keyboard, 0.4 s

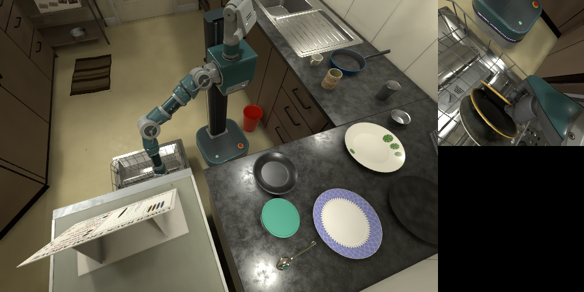R -320 1322 424, -41 89 -20, 80 45 40, 0, tips 15 37 123, 21 49 124, 5 48 123, -12 47 121, -28 49 110. Base. Camera 1729, 1 88 48, 100 -1 0

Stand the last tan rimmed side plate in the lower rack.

> a16 f1 s6 thumb -1 -31 14 index 2 25 15 middle 1 7 3 ring -1 6 2
